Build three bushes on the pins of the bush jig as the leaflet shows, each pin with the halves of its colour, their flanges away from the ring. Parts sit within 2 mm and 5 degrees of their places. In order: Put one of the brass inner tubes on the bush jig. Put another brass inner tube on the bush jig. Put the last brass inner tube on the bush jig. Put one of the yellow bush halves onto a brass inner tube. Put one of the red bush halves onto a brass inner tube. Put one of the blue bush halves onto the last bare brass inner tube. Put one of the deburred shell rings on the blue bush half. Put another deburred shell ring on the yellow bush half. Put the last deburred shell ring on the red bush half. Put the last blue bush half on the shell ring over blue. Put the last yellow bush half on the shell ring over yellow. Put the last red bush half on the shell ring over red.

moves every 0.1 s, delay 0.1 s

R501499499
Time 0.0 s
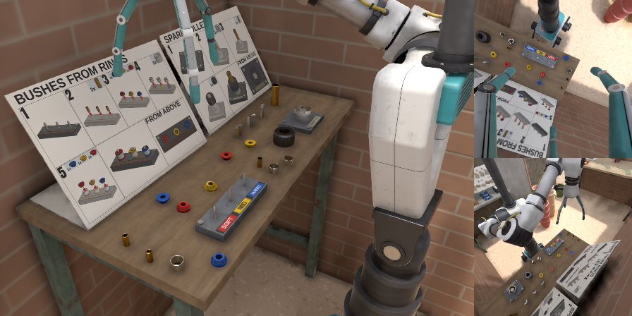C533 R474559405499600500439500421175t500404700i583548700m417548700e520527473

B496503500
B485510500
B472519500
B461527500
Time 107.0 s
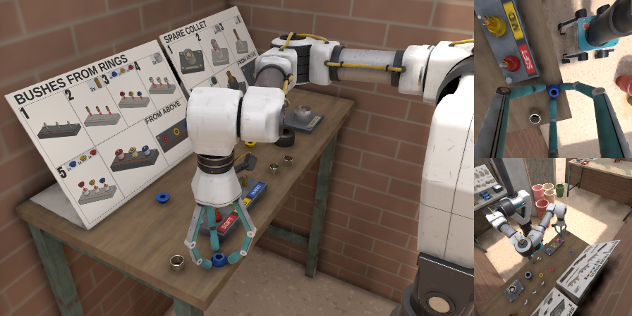C533 R489640383499600500525500403036t500475700i521512700m479512699e530575465

R500500499
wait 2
Rt500504501i496498501m503498501
hold
Rt500504500i496498500m503498500
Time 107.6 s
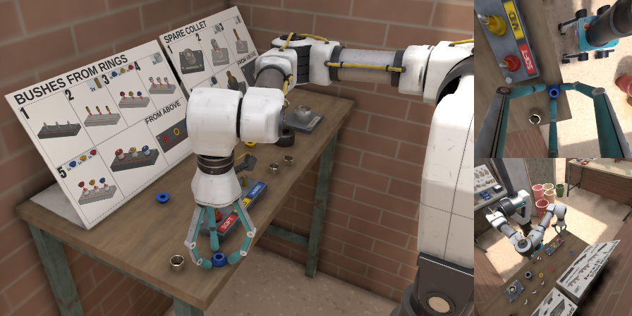C533 R489640383499600500525500403035t500476700i521512700m479512700e530575466

Rt500506499i495497499m505497500
Ri494497499
Rm505497500
Ri495498500m506497499
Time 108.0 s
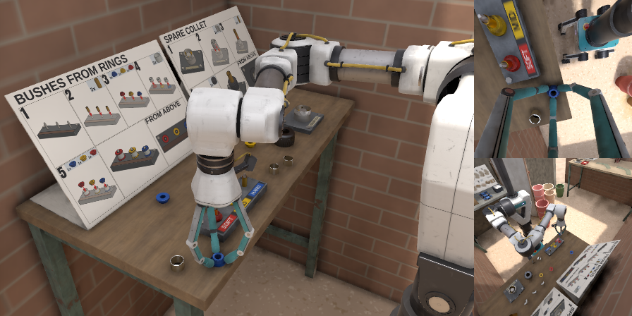C533 R489640383499600500525500403022t500483700i515508700m484509700e530575466

Ri495498499m507497498
Rt500501500i494497499m507496498
Rt500502500i493497498m508496498
Rt500503500i492497498
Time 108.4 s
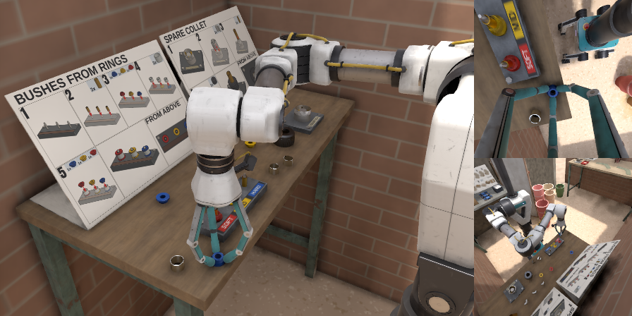C533 R489640383499600500525500403019t500483700i514507700m486507700e530575466

Rt500505500m508498498
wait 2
R501499498t500500499
R501496497t500498499
R501492497500501500500t500498499
R500487498500502500500t500500499
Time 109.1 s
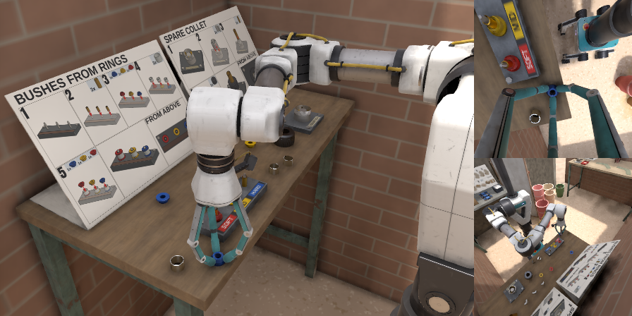C533 R490640383499600500525500403019t500482700i513507700m487507700e530575465

R500482499t500504498m506498498
R500477499500503500500t500507498
R500472499500503500500
R500469499500504500500
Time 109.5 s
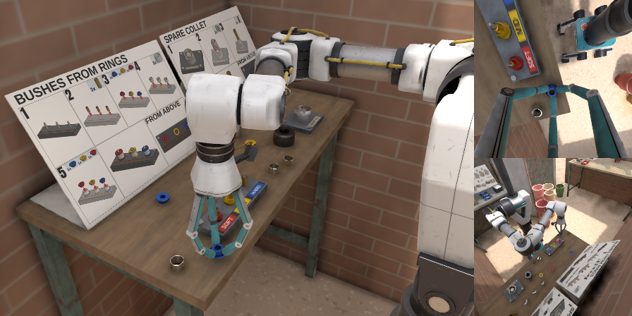C533 R490634383499600500523500403018t500483699i512507700m488508700e530572465

R502468505500504500500t500503501e502479504
R504470514500505500500e508471513
R508478527501505500500e517469526
R510488536500506500500t500504499m506498498e522478532
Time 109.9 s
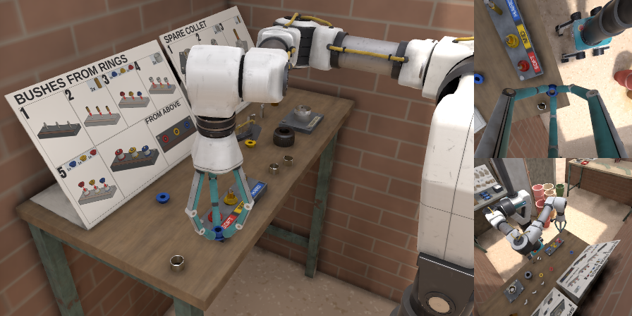C533 R490624385499600500518500402018t500483701i512508700m487508700e530566467

R512496542500506499500t500506498
R512499545500506499500i493497498
R512499546500505499500
R513499545501505500500
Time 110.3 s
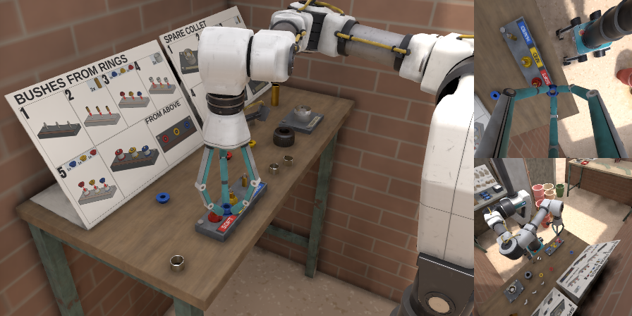C533 R494622400499600499511500401018t500484700i512508701m488509700e538560478

R513500544501506500500
R512501543501506500500
R511501541500506499500
R510500539500505499500
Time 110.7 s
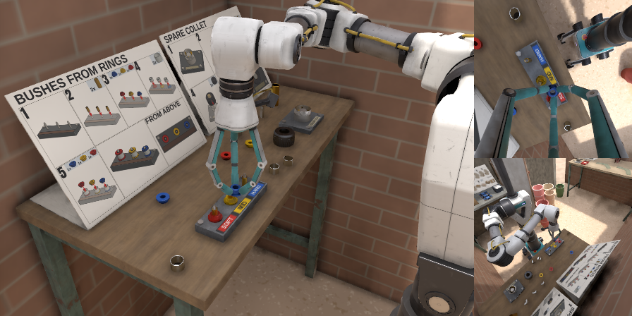C533 R498622415499600500505500400018t500484700i512508701m488509700e549561489

R510500536500504500500
R509500533501504500500
R508502529501504500500
R507503525501504500500
